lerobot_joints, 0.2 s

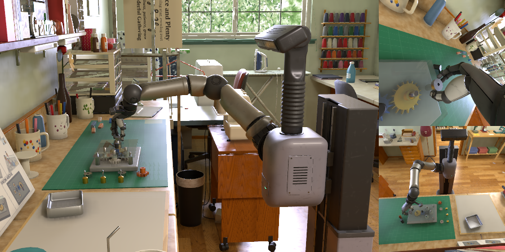R joints 140 37 24 68 -79 -67 71, 593 -392 70, 0 0 -100, 54 -84 0, 30, tips 12 18 104, 20 60 105, 5 61 105, -8 34 55. Torso joints 646. Base. Camera 428 1219 496, -6 -97 -23, -100 6 0
{"j1.pos": 140.5, "j2.pos": 37.2, "j3.pos": 24.2, "j4.pos": 68.0, "j5.pos": -78.9, "j6.pos": -67.2, "j7.pos": 71.1, "grip.pos": 37, "thumb_x.pos": 11.7, "thumb_y.pos": 17.7, "thumb_z.pos": 104.2, "index_x.pos": 19.9, "index_y.pos": 60.5, "index_z.pos": 105.2, "middle_x.pos": 5.4, "middle_y.pos": 60.6, "middle_z.pos": 105.0, "ring_x.pos": -8.4, "ring_y.pos": 33.8, "ring_z.pos": 54.5, "t1.pos": 646.5, "forward.pos": 0.0, "left.pos": 0.0, "turn_left.pos": 0.0}

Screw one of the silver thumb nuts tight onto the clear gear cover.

{"j1.pos": 143.0, "j2.pos": 46.1, "j3.pos": 28.2, "j4.pos": 72.2, "j5.pos": -79.4, "j6.pos": -58.7, "j7.pos": 48.5, "grip.pos": 37, "thumb_x.pos": 12.3, "thumb_y.pos": 17.9, "thumb_z.pos": 104.8, "index_x.pos": 19.9, "index_y.pos": 60.3, "index_z.pos": 105.1, "middle_x.pos": 5.4, "middle_y.pos": 60.7, "middle_z.pos": 104.9, "ring_x.pos": -8.4, "ring_y.pos": 33.9, "ring_z.pos": 54.9, "t1.pos": 646.4, "forward.pos": -0.1, "left.pos": 0.0, "turn_left.pos": 0.0}
